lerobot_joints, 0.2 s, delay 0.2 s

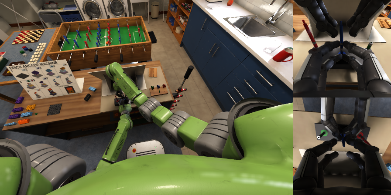R joints -34 33 16 57 129 136 66, 537 105 884, 0 0 -100, -12 99 0, 20, tips 18 -18 147, 18 18 147, -18 18 146, -18 -18 146. L joints -27 -29 18 95 108 36 -30, 511 104 830, 94 2 -34, 2 -100 0, 4, tips 18 8 147, 18 -11 146, -18 -5 146, -18 7 146. Torso joints 719. Base. Camera 98 -10 1549, 49 -8 -87, -16 -99 0
{"right_j1.pos": -33.6, "right_j2.pos": 33.3, "right_j3.pos": 16.1, "right_j4.pos": 57.4, "right_j5.pos": 128.9, "right_j6.pos": 135.8, "right_j7.pos": 65.8, "right_grip.pos": 16, "right_thumb_x.pos": 18.3, "right_thumb_y.pos": -18.2, "right_thumb_z.pos": 146.7, "right_index_x.pos": 18.4, "right_index_y.pos": 17.7, "right_index_z.pos": 146.6, "right_middle_x.pos": -18.4, "right_middle_y.pos": 18.3, "right_middle_z.pos": 146.3, "right_ring_x.pos": -18.4, "right_ring_y.pos": -17.6, "right_ring_z.pos": 146.4, "left_j1.pos": -27.4, "left_j2.pos": -29.4, "left_j3.pos": 17.7, "left_j4.pos": 95.0, "left_j5.pos": 108.4, "left_j6.pos": 35.8, "left_j7.pos": -30.3, "left_grip.pos": 3, "left_thumb_x.pos": 18.4, "left_thumb_y.pos": 8.4, "left_thumb_z.pos": 146.5, "left_index_x.pos": 18.4, "left_index_y.pos": -11.5, "left_index_z.pos": 146.5, "left_middle_x.pos": -18.4, "left_middle_y.pos": -5.5, "left_middle_z.pos": 145.7, "left_ring_x.pos": -18.4, "left_ring_y.pos": 6.9, "left_ring_z.pos": 145.6, "t1.pos": 719.3, "forward.pos": 0.0, "left.pos": 0.0, "turn_left.pos": 0.0}

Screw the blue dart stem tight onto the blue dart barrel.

{"right_j1.pos": -33.6, "right_j2.pos": 33.3, "right_j3.pos": 16.1, "right_j4.pos": 57.4, "right_j5.pos": 128.9, "right_j6.pos": 135.8, "right_j7.pos": 65.8, "right_grip.pos": 15, "right_thumb_x.pos": 18.3, "right_thumb_y.pos": -18.2, "right_thumb_z.pos": 146.7, "right_index_x.pos": 18.4, "right_index_y.pos": 17.8, "right_index_z.pos": 146.5, "right_middle_x.pos": -18.4, "right_middle_y.pos": 18.4, "right_middle_z.pos": 146.3, "right_ring_x.pos": -18.4, "right_ring_y.pos": -17.8, "right_ring_z.pos": 146.4, "left_j1.pos": -27.4, "left_j2.pos": -29.4, "left_j3.pos": 17.7, "left_j4.pos": 95.0, "left_j5.pos": 108.4, "left_j6.pos": 35.8, "left_j7.pos": -30.3, "left_grip.pos": 0, "left_thumb_x.pos": 18.4, "left_thumb_y.pos": -12.2, "left_thumb_z.pos": 136.0, "left_index_x.pos": 18.4, "left_index_y.pos": 18.0, "left_index_z.pos": 130.9, "left_middle_x.pos": -18.4, "left_middle_y.pos": 20.3, "left_middle_z.pos": 130.1, "left_ring_x.pos": -18.4, "left_ring_y.pos": -18.9, "left_ring_z.pos": 131.0, "t1.pos": 719.3, "forward.pos": 0.0, "left.pos": 0.1, "turn_left.pos": 0.0}
